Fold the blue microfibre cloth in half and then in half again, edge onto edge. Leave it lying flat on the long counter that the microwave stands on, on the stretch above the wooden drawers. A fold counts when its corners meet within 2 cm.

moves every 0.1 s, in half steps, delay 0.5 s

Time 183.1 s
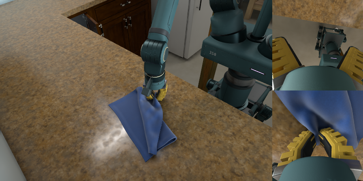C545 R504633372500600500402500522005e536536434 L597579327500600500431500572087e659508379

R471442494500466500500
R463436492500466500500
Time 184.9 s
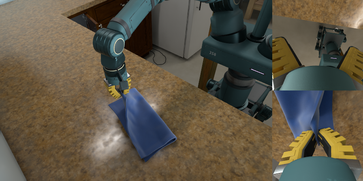C545 R473618366501600500415501448002e524555431 L597579327500600500431500572087e659508379

hold
R480522500
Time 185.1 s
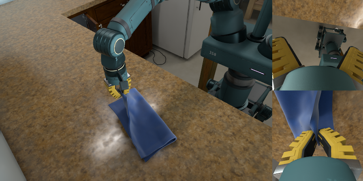C545 R473618366501600500415501448002e524555431 L597580327500600500431500572087e659508379

R460546498
R459558500
R474550499500500502524
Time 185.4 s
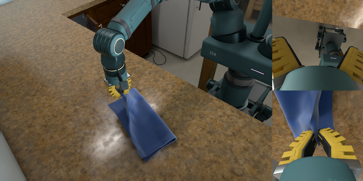C545 R473618366501600500415500448002e524555431 L597580327500600500431500572087e659508379

R490526500500500502500
hold
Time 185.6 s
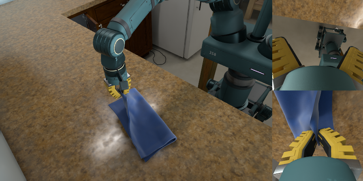C545 R472619365500600500415500448002e524556431 L597579327500600500431500572087e659508379

hold
hold
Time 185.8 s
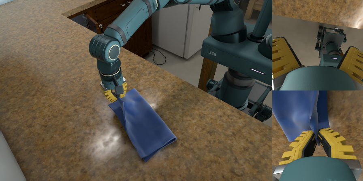C545 R466627365501600500415501448002e522564428 L597580326500600500431500572087e659508379

hold
hold
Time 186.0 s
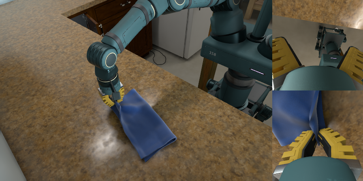C545 R466629365500600500415500448002e522567428 L597579327500600500431500572087e659508379

hold
R506484493496514501500
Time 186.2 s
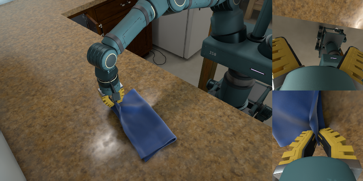C545 R466629365500600500415500448017e522567428 L597580327500600500431500572087e659508379

R512470484491530502500
R518464475491538504500
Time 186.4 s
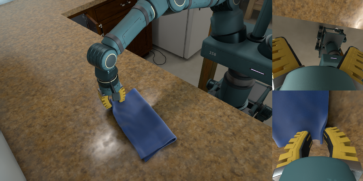C545 R466629365500600500415500448026e522567428 L597579327500600500431500572087e659508379

R523472468491538504503
R528478463491536504500
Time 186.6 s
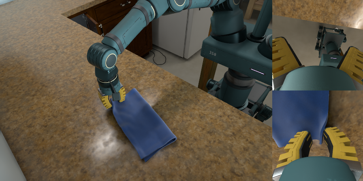C545 R466629365500600500414500449026e522567428 L597580327500600500431500572087e659508379

R528480463491536504505
R530482463491536504500
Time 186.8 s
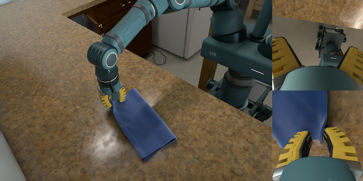C545 R467626364499600497410498457026e522564428 L597580327500600500431500572087e659508379

R531486462491536504500
R531488460491536504500
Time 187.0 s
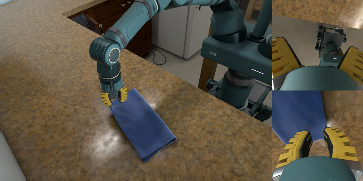C545 R470622360496600494404495473026e524561428 L597580327500600500431500572087e659508379

R531490462491536504500
R529490461491536504500
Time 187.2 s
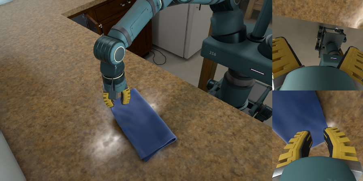C545 R472621357494599492402493483032e526558427 L597580327500600500431500572087e659508379

R529492461491536504504
R531492460491536504500
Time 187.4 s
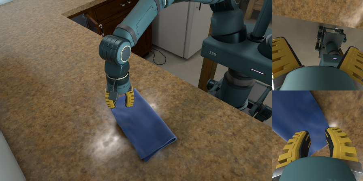C545 R476619353492599489400491497032e529556425 L597579327500600500431500572087e659508379

R533492460489536504506
R533494460489536504500
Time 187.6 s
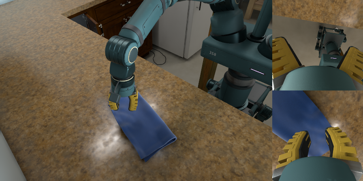C545 R479618348489599487401490511032e531554423 L597580327500600500431500572087e659508379

R529494461491536504508
R529494459491536504500
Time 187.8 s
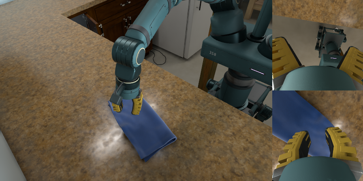C545 R482617344485598486404489524032e534553421 L597579327500600500431500572087e659508379

R531494460491534504500
R533494460491536504500
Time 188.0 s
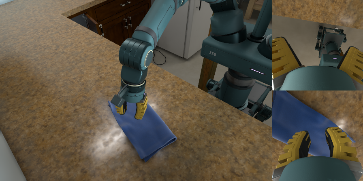C545 R486616339481597484409489540034e537552418 L597580327500600500431500572087e659508379

R531494462491536504500
R531496460491536504500
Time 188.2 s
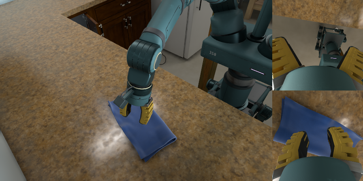C545 R489615335477596484415489552042e541553415 L597580327500600500431500572087e659508379

R531498460491536504504
R528498463491536504500
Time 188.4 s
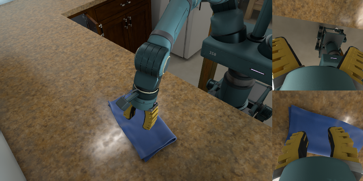C545 R493615330474595483423490563042e544554412 L597580327500600500431500572087e659508379

R525498469491534504500
R514498483495522503500
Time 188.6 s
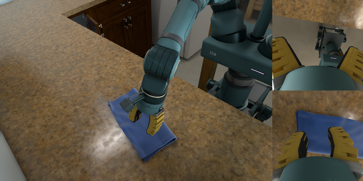C545 R496614326470594484432491573042e548555409 L597579327500600500431500572087e659508379

R504498493498508502500
hold
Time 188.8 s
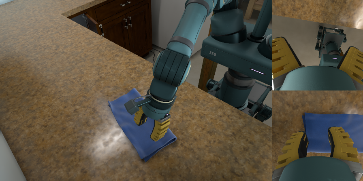C545 R499614322467593485443493582042e551558406 L597580327500600500431500572087e659508379

hold
hold
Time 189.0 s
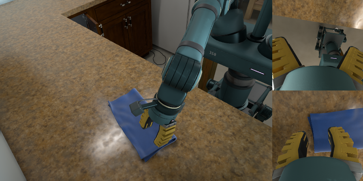C545 R501614320465593486451494587047e554562403 L597580327500600500431500572087e659508379

hold
R496534501500502500500
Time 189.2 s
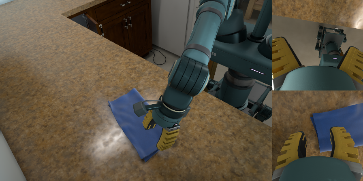C545 R502613319464592487454495589047e555564402 L597580327500600500431500572087e659508379

R492566500502504500500
R489580502502504500500
R492570500500504500500
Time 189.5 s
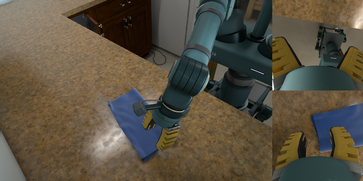C545 R501613319464592487454495589047e555564402 L597580327500600500431500572087e659508379

R496552501
R498532500500500500485
